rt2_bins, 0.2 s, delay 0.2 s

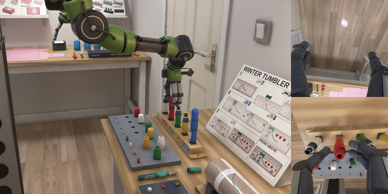R 543 -142 100, 0 -1 -100, -3 -100 1, 40, tips 0 -29 146, 12 28 146, -12 28 147. L 253 741 238, 0 0 -100, -100 0 0, 126, tips 0 75 145, 12 -74 147, -12 -74 147. Base. Camera 22 -1178 519, 34 88 -33, 93 -36 2

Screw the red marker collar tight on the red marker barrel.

0 128 128 128 128 128 188 175 128 128 128 128 128 128 128 128 128 128 128 128 128 128 128 0 128 128 128 128 128 128 128 128 128 128 128 128
